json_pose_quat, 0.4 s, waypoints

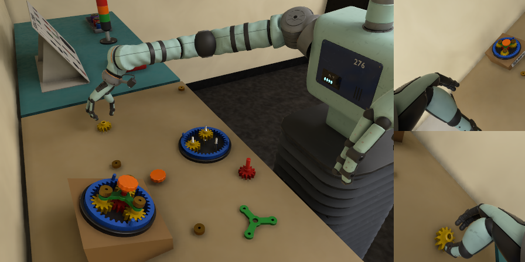R 672 -413 56, -1 1 -100, 100 1 -1, 37, tips 13 15 104, 18 64 105, 3 64 105. L 453 332 373, 0 0 -100, -100 0 0, 81, tips 13 10 103, 18 -89 104, 3 -90 105. Base. Camera 765 490 620, -35 -72 -60, -90 44 0
{"right": {"position": [0.672, -0.413, 0.056], "rotation": [0.009, -0.703, -0.712, 0.001], "gripper": 0.037, "thumb": [0.013, 0.015, 0.104], "index": [0.018, 0.064, 0.105], "middle": [0.003, 0.064, 0.105]}, "left": {"position": [0.453, 0.332, 0.373], "rotation": [0.000, 0.707, -0.707, 0.001], "gripper": 0.081, "thumb": [0.013, 0.010, 0.103], "index": [0.018, -0.089, 0.104], "middle": [0.003, -0.090, 0.105]}, "base": [0.000, 0.000, 0.000]}

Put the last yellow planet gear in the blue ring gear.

{"right": {"position": [0.677, -0.416, 0.046], "rotation": [0.000, -0.707, -0.708, 0.002], "gripper": 0.036}, "left": {"position": [0.452, 0.332, 0.374], "rotation": [0.001, 0.707, -0.707, 0.001]}}
